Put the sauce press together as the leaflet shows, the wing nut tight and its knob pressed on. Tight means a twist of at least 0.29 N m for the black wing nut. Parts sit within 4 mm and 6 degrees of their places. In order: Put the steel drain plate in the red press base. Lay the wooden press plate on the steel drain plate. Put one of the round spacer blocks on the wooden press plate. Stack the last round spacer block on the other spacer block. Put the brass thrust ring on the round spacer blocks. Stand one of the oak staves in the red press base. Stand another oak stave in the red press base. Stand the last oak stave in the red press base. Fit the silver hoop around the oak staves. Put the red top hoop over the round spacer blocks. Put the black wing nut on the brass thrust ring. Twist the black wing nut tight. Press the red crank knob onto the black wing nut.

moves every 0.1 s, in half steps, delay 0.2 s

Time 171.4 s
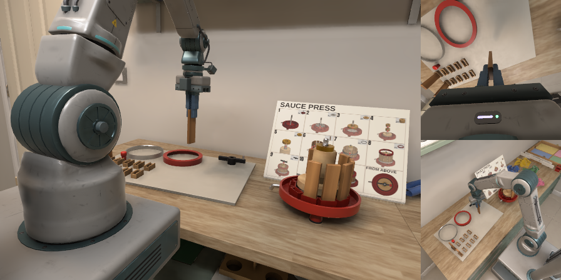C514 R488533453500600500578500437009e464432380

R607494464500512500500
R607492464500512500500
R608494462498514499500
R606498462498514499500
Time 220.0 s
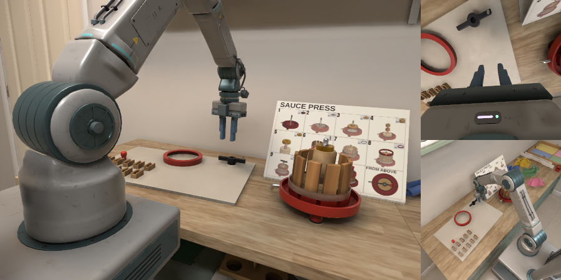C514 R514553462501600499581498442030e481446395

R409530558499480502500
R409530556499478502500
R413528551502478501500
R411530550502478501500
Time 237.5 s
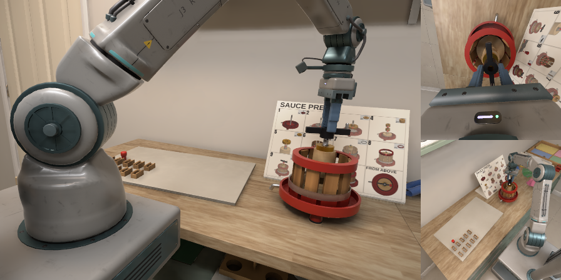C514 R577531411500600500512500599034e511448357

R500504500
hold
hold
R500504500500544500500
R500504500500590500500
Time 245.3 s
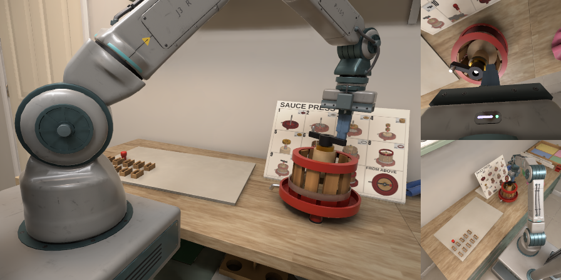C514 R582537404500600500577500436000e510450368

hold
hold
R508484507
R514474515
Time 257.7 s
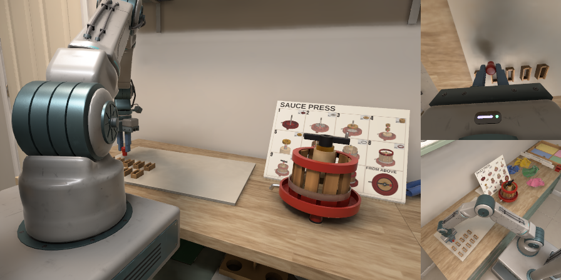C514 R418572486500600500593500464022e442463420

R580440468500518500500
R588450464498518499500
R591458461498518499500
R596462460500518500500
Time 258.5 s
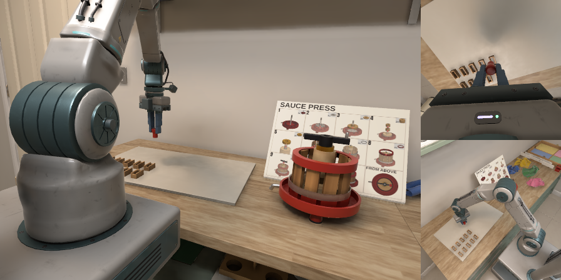C514 R453550471500600501581500442022e457442400

R594468460500520500500
R594472460500518500500
R597478457498518499500
R599478457498518499500
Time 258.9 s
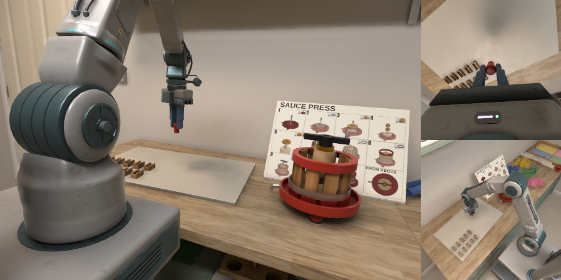C514 R474543462500600501572500431022e463437389

R600478460500518500500
R596478459500518500500
R593476455500518500500
R593474455500518500500
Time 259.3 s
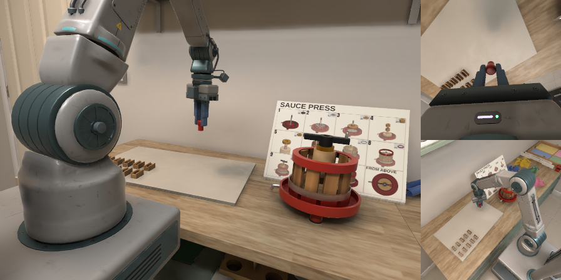C514 R495538452500600500562500422022e468434383

R596472454500518500500
R594470458500518500500
R594468460498520499500
R592468457499518497500
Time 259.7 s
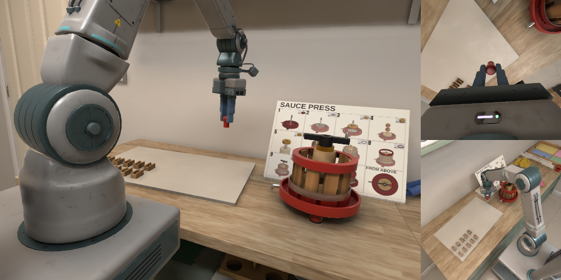C514 R516533443500600500551500414022e473433377

R591468455501518498500
R592468451500518500500
R595472450500518500500
R598474448500518500500
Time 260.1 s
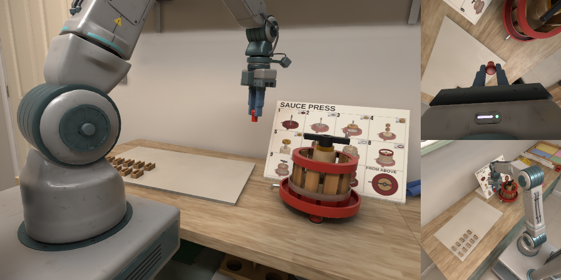C514 R536525433500600500539500408022e478434375

R596476446500518500500
R596482446500518500500
R596492448500518500500
R594504452498520499500
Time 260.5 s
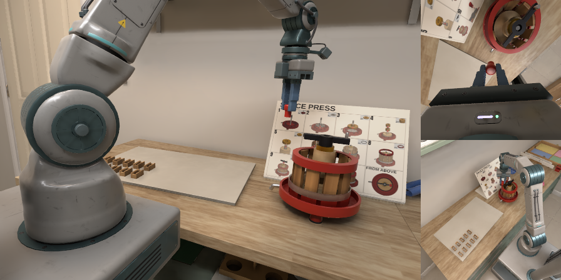C514 R556520422500600500526500403022e486436373

R591512457499518497500
R585518461501516498500e558536496
R575520464500512500500
R554520472500508500500
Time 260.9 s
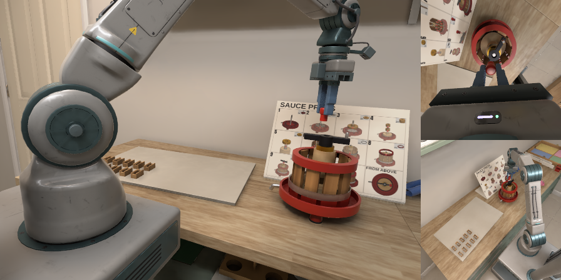C514 R576521412500600500513500401022e497443374

R531514483
R514506490501500498500
R506502494
hold
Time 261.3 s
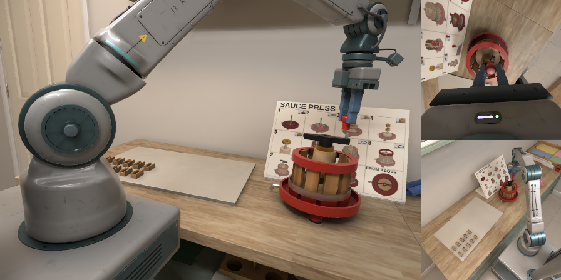C514 R587524406500600500508500400022e507449373

hold
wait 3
R500502500
R501504498
R501508498
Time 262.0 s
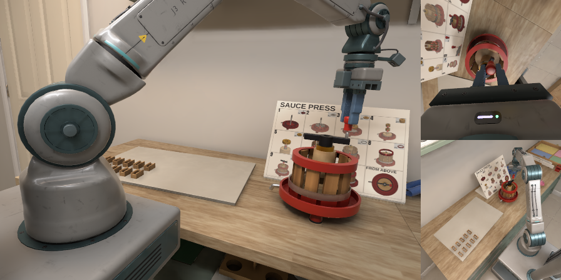C514 R587525406500600500508500400022e507450373

R501508498
R500508500
R500508500
R503510499
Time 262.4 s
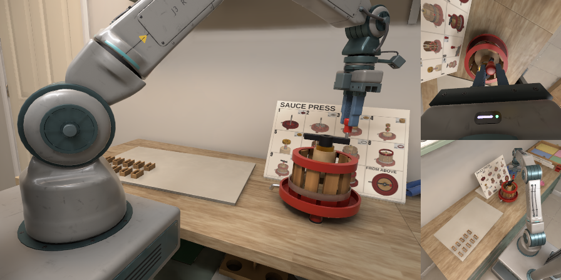C514 R587526405500600500508500400022e507450373

R502512501
R502512501
R503510499
R503510499
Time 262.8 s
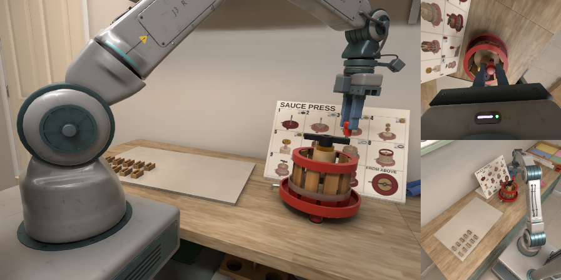C514 R587528405500600500508500400022e508450373

R504510501
R504508501
hold
hold
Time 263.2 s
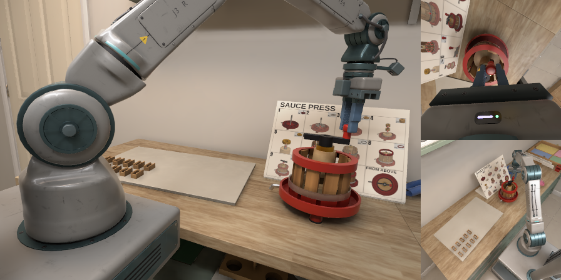C514 R587530405500600500508500400022e508451373

R502502501500500500500
hold
hold
hold
R500500500
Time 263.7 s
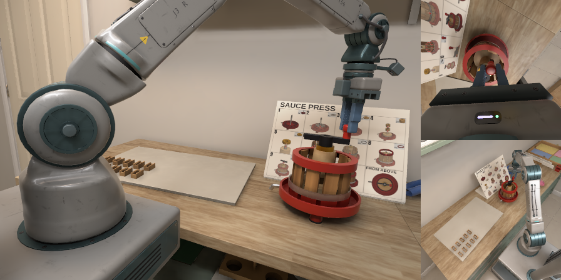C514 R587530405500600500508500400022e508451373

hold
hold
hold
R502500501500500500518
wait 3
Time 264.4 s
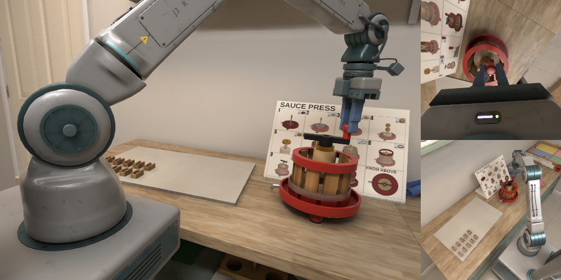C514 R587530405500600500508500400024e508451373

R500496500
R502482501
R503464499
R495448496
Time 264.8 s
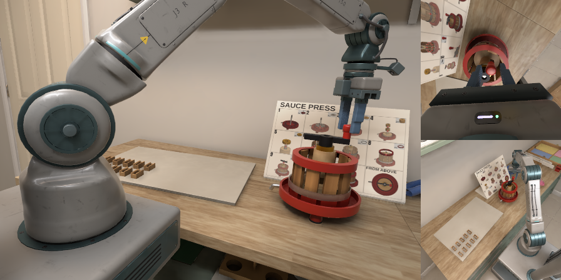C514 R588529405500600500508500400040e508451373

R485440493500500500511
R467432487
R450426479500500500510
R439428473
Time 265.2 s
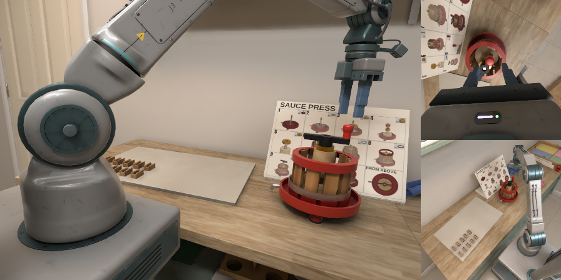C514 R586518404500600500508500400052e506448372

R436436470
R441448474
R449460476
R464474482
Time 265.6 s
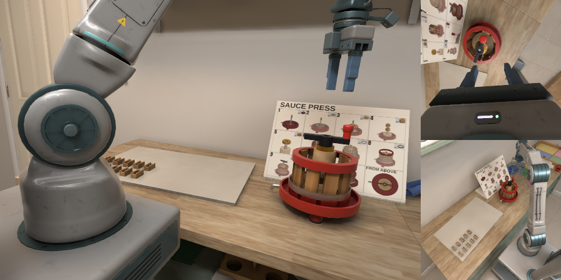C514 R573503399500600500508500400060e493437366

R477486488
R489494494
R495498496
hold
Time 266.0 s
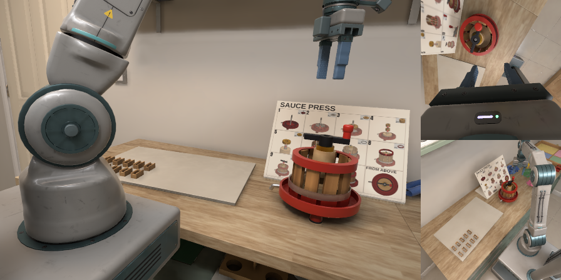C514 R566498395500600500508500400060e485432362

hold
hold
hold
hold
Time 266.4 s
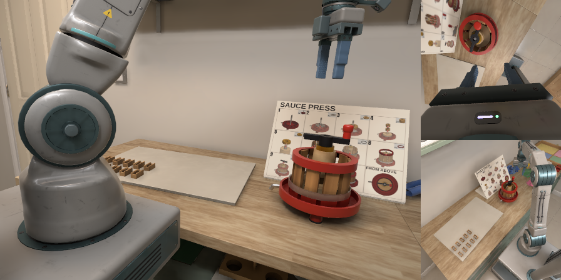C514 R565498395500600500508500400060e484432362

hold
hold
hold
hold
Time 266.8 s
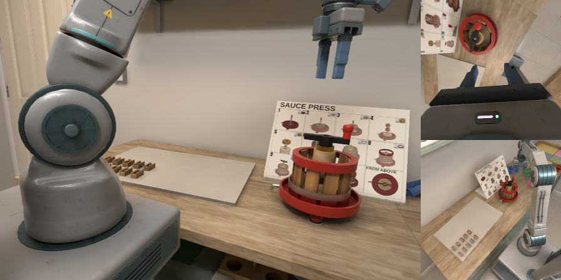C514 R565498395500600500508500400060e484432362

hold
hold
hold
hold
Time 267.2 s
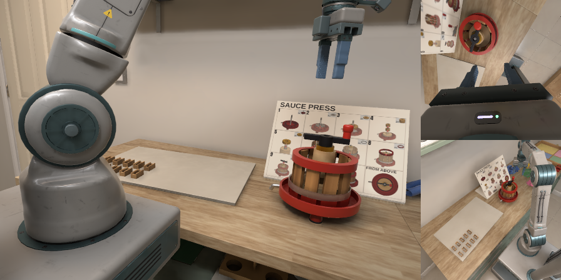C514 R565498395500600500508500400060e484432362

done
